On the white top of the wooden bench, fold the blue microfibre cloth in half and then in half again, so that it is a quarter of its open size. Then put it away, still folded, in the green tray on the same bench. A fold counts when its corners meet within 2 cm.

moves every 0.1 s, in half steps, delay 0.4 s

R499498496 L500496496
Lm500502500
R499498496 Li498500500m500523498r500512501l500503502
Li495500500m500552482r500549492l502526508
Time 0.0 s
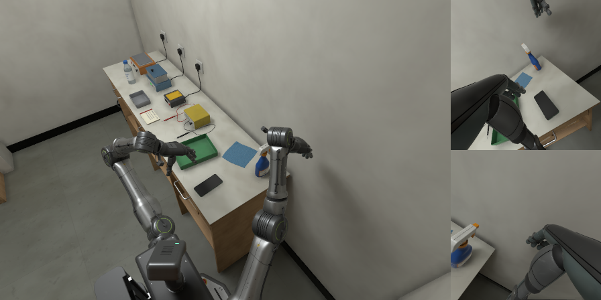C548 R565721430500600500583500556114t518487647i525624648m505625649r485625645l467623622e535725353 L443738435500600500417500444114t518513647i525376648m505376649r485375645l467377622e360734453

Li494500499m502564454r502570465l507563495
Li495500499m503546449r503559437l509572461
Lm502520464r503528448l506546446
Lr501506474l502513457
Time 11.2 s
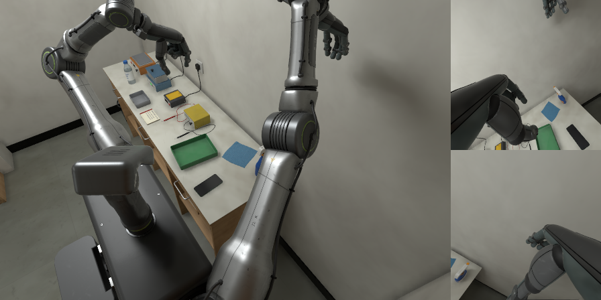C548 R566603430500600500583500556114t518487647i525624648m505625649r485625645l467623622e535608353 L457621456506600502416506446035t518481648i518408649m507448589r488452579l474453571e360614452

L559552572503498492500e557572558
L561560574503496492500e558578556
L563566574e558588552
L563572574503494494500e560592548
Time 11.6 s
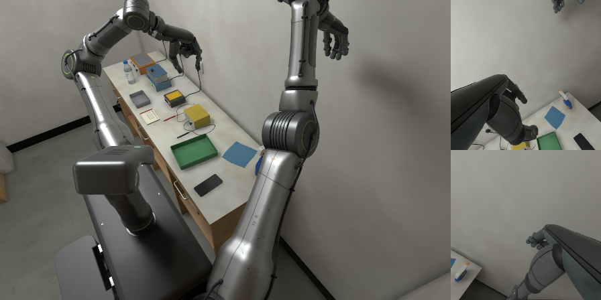C548 R566603430500600500583500556114t518487647i525624648m505625649r485625645l467623622e535608353 L466627469509600503417510445035t518481648i518408649m507448589r488452579l474453571e368624462

L563580572501494494500e561598544
L562586570501492494500
L560594568501492494500
L558598564501492494500
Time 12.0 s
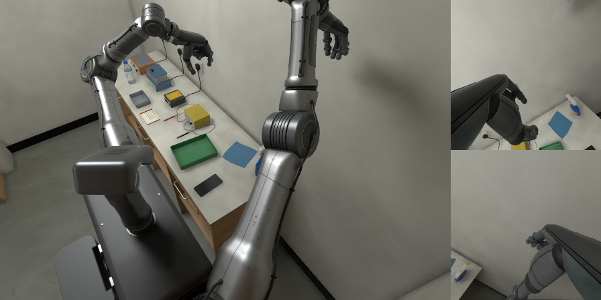C548 R566603430500600500583500556114t518487647i525624648m505625649r485625645l467623622e535608353 L476637481513599504418513444035t518481648i518408649m507448589r488452579l474453571e377636470

L557606562501490494500
L555612557500490496500
L554616553500490498500
L551620547500490498500
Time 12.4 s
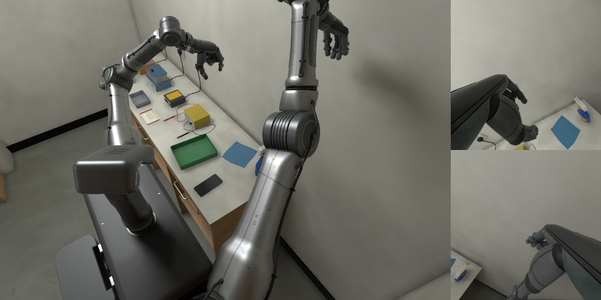C548 R566603430500600500583500556114t518487647i525624648m505625649r485625645l467623622e535608353 L486652493516599504421515441035t518481648i518408649m507448589r488452579l474453571e386651476

L547624542500488500500
L544628536500488500500
L540632531500488502500
L535632525500488502500
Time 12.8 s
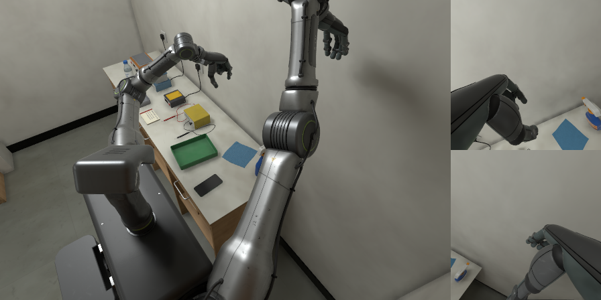C548 R566603430500600500583500556114t518487647i525624648m505625649r485625645l467623622e535608353 L495670503517598503424515437035t518481648i518408649m507448589r488452579l474453571e395669478

L532634518500488502500
L529632512500486504500
L526632505500488504500
L522628499499488506500
